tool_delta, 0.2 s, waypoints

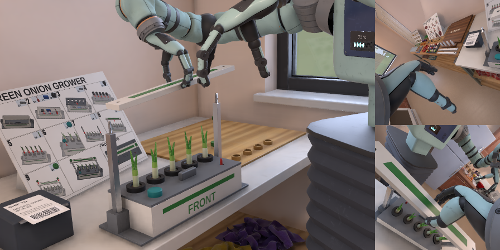R -29 145 972, 6 100 4, 72 -2 -70, 39, tips 13 12 105, 20 63 105, 6 63 106. L 64 86 623, 0 100 0, 93 0 38, 81, tips 13 10 103, 18 -89 104, 3 -90 105. Base. Camera 421, -1 25 97, 100 5 0

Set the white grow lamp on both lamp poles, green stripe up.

R464517503502493496485t501515498i499493499m499492498 L499500500500500500500 B500500500
